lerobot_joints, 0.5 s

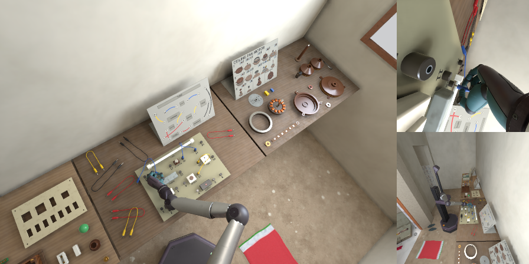R joints 44 89 57 101 -13 -37 -138, 673 49 55, 83 -33 -45, 36 93 -1, 0, tips 18 36 106, 19 56 108, 7 45 62, -10 43 56, -22 42 51. Torso joints 730. Base. Camera 355 14 1323, 35 -20 -91, -31 -95 9
{"j1.pos": 44.2, "j2.pos": 89.0, "j3.pos": 57.2, "j4.pos": 101.3, "j5.pos": -12.9, "j6.pos": -37.0, "j7.pos": -137.9, "grip.pos": 0, "thumb_x.pos": 18.2, "thumb_y.pos": 35.8, "thumb_z.pos": 106.1, "index_x.pos": 18.6, "index_y.pos": 56.1, "index_z.pos": 107.7, "middle_x.pos": 6.7, "middle_y.pos": 44.8, "middle_z.pos": 62.3, "ring_x.pos": -9.9, "ring_y.pos": 42.8, "ring_z.pos": 56.4, "little_x.pos": -21.7, "little_y.pos": 41.9, "little_z.pos": 51.3, "t1.pos": 729.7, "forward.pos": 0.0, "left.pos": 0.0, "turn_left.pos": 0.0}

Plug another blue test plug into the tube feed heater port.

{"j1.pos": 44.1, "j2.pos": 89.6, "j3.pos": 57.0, "j4.pos": 101.1, "j5.pos": -13.5, "j6.pos": -37.1, "j7.pos": -137.8, "grip.pos": 0, "thumb_x.pos": 21.2, "thumb_y.pos": 53.7, "thumb_z.pos": 95.1, "index_x.pos": 22.5, "index_y.pos": 38.1, "index_z.pos": 95.7, "middle_x.pos": 6.6, "middle_y.pos": 44.8, "middle_z.pos": 62.2, "ring_x.pos": -10.0, "ring_y.pos": 42.7, "ring_z.pos": 56.8, "little_x.pos": -21.4, "little_y.pos": 41.9, "little_z.pos": 51.3, "t1.pos": 729.6, "forward.pos": 0.1, "left.pos": -0.1, "turn_left.pos": 0.0}
